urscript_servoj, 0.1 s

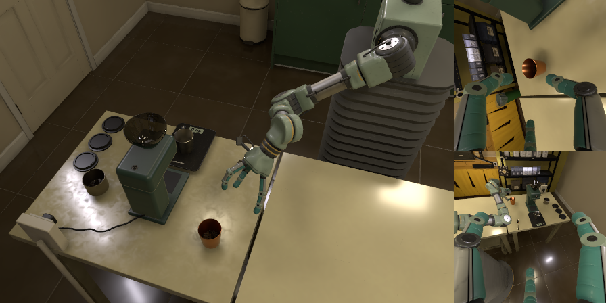R joints 97 34 -34 112 -106 101 -78, 415 -47 577, 29 82 -50, 79 -50 -36, 142, tips 0 -82 147, 71 41 147, -71 41 147. L joints 56 12 71 108 117 114 143, 407 686 186, 45 53 -71, 22 -84 -49, 96, tips 0 38 147, 35 -21 147, -77 -44 144. Torso joints 436. Camera 199 1299 1111, 23 -61 -76, -95 -32 -3
servoj([1.6929, 0.5990, -0.5955, 1.9541, -1.8583, 1.7554, -1.3694]) # right
rq_move(0) # right
set_thumb([0.000, -0.082, 0.147]) # right
set_index([0.071, 0.041, 0.147]) # right
set_middle([-0.071, 0.041, 0.147]) # right
servoj([0.9755, 0.2050, 1.2412, 1.8914, 2.0395, 1.9842, 2.4948]) # left
rq_move(83) # left
set_thumb([0.000, 0.038, 0.147]) # left
set_index([0.035, -0.021, 0.147]) # left
set_middle([-0.077, -0.044, 0.144]) # left
set_torso([0.436])

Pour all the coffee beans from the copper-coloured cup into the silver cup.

servoj([0.8842, 0.1872, 1.2493, 1.7136, 2.2362, 1.6859, 2.5938]) # left
rq_move(82) # left
